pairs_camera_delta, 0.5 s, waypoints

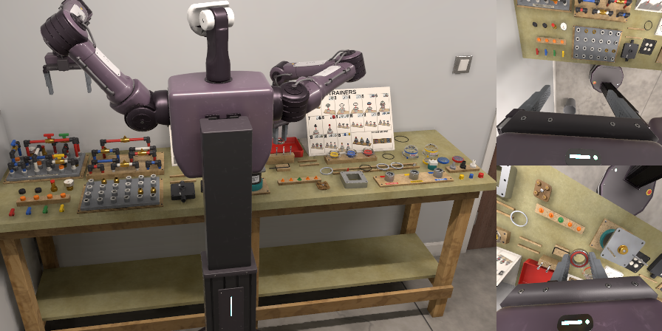R 128 -105 1984, -1 87 49, -77 31 -56, 37. L -587 -250 1614, 0 88 48, 99 -7 14, 110. Base. Camera 1064, 0 -87 -49

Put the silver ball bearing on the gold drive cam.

R: position x=-101 y=+30 z=-45 rotation rx=-0.2 ry=-22.8 rz=-12.6 grip=-10 | L: position x=-1 y=+0 z=+0 | base forward=+0 left=+0 turn_left=+0.0
